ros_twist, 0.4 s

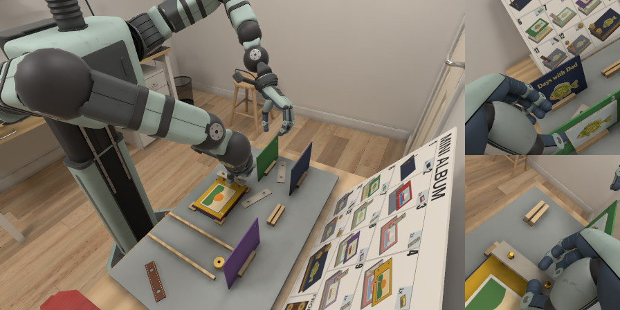R 470 -24 43, -29 -8 -95, 14 98 -12, 8, tips 14 24 91, 15 52 92, 5 38 54, -9 36 48. L 532 114 124, -4 -43 -90, -99 17 -4, 30, tips 12 -18 104, 17 -61 105, 3 -60 105, -11 -61 102. Base. Camera 709 -464 534, -37 68 -63, 91 42 -8

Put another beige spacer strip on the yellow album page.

right_twist: {linear: {x: -0.002, y: 0.003, z: -0.031}, angular: {x: 0.09, y: 0.04, z: 0.00}}
right_gripper: {position: 0.007}
right_thumb: {thumb_x: 0.000, thumb_y: -0.011, thumb_z: 0.003}
right_index: {index_x: -0.001, index_y: 0.012, index_z: 0.004}
right_middle: {middle_x: 0.000, middle_y: 0.000, middle_z: 0.000}
right_ring: {ring_x: 0.000, ring_y: 0.000, ring_z: 0.000}
left_twist: {linear: {x: 0.000, y: 0.000, z: 0.000}, angular: {x: 0.00, y: 0.00, z: 0.00}}
left_gripper: {position: 0.030}
left_thumb: {thumb_x: 0.000, thumb_y: 0.000, thumb_z: 0.000}
left_index: {index_x: 0.000, index_y: 0.000, index_z: 0.000}
left_middle: {middle_x: 0.000, middle_y: 0.000, middle_z: 0.000}
left_ring: {ring_x: 0.000, ring_y: 0.000, ring_z: 0.000}
cmd_vel: {linear: {x: 0.000, y: 0.000}, angular: {z: 0.000}}
